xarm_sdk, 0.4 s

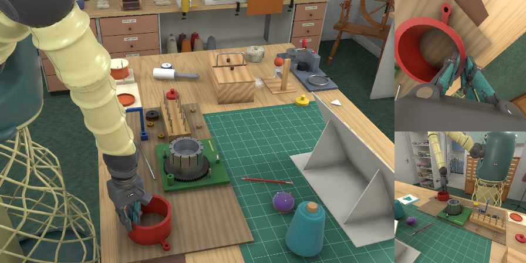R 335 -515 81, -1 0 -100, -97 -25 1, 14. Base. Camera 218 -1276 919, 31 75 -58, 92 -38 0
arm.set_servo_cartesian([334.9, -514.7, 80.7, 179.7, 0.2, -75.8])
arm.set_gripper_position(106)
base.move(0.0, 0.0, 0.0)

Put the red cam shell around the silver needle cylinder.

arm.set_servo_cartesian([336.7, -514.7, 101.4, 180.0, 0.1, -75.7])
arm.set_gripper_position(55)
